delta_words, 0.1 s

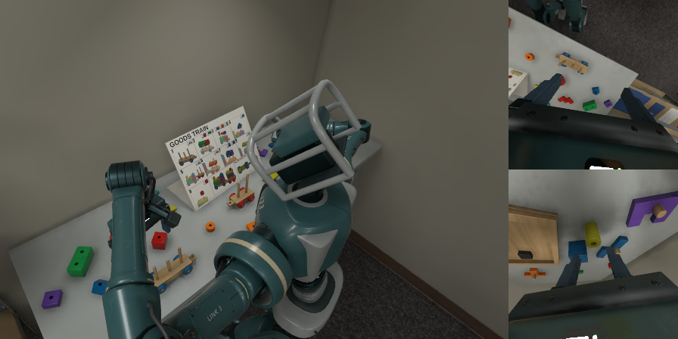R 216 861 1169, 16 83 53, -96 0 29, 49. L -200 595 394, 0 100 0, -55 0 -84, 110. Base. Camera 938, 5 66 75, 100 -8 0

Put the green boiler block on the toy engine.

R right 1 down 4 away 3 tipaway 0 L right 0 B500500500
